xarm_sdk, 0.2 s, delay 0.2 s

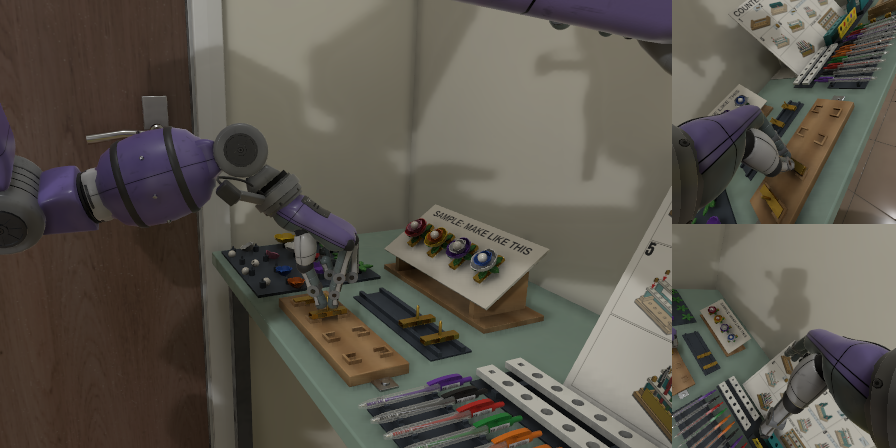R 493 -163 372, 0 0 -100, 95 30 0, 96, tips 15 -12 123, 21 106 124, 4 106 125, -13 107 122. L 456 152 37, 4 -4 -100, -78 62 -6, 0, tips 16 -37 125, 17 -51 125, 6 -44 70, -10 -41 63. Base. Camera 83 -458 339, 51 82 -27, 85 -53 1
right.set_servo_cartesian([492.8, -163.1, 372.1, -179.9, 0.1, 107.3])
right.set_gripper_position(850)
right.move_thumb(15.0, -12.0, 123.1)
right.move_index(21.1, 105.7, 124.2)
right.move_middle(4.0, 106.2, 125.3)
right.move_ring(-12.5, 106.7, 121.6)
left.set_servo_cartesian([456.2, 152.0, 37.0, -176.7, -0.1, -128.2])
left.set_gripper_position(0)
left.move_thumb(15.6, -36.7, 125.0)
left.move_index(16.6, -51.3, 125.5)
left.move_middle(6.4, -43.9, 70.1)
left.move_ring(-10.1, -40.5, 62.8)
base.move(0.0, 0.0, 0.0)

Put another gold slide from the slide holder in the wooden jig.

right.set_servo_cartesian([493.0, -163.1, 371.9, -179.9, 0.1, 107.3])
right.move_thumb(14.9, -11.9, 123.1)
left.set_servo_cartesian([456.1, 152.0, 34.0, -176.8, -0.1, -128.2])
left.set_gripper_position(5)
left.move_thumb(16.7, -42.5, 123.6)
left.move_index(16.3, -51.6, 125.2)
left.move_middle(6.4, -43.9, 70.0)
left.move_ring(-10.1, -40.6, 62.7)
base.move(0.1, 0.1, 0.0)
